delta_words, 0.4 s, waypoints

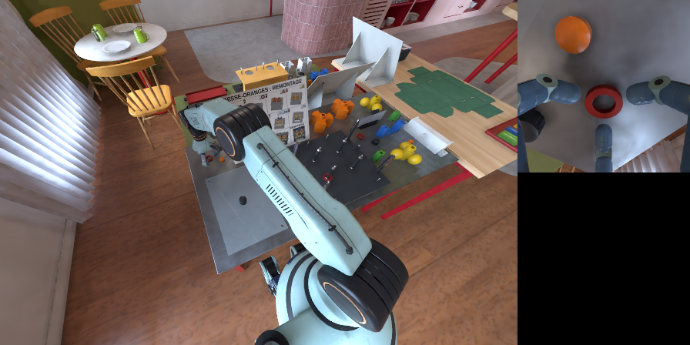R -246 681 513, 0 100 -1, -84 0 -54, 47, tips 0 -32 132, 27 16 132, -27 16 132. Base. Camera 1489, 0 85 53, 100 0 0

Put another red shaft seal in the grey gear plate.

R right 1 down 11 open 1t500500501i500500500m500500500 B500500500
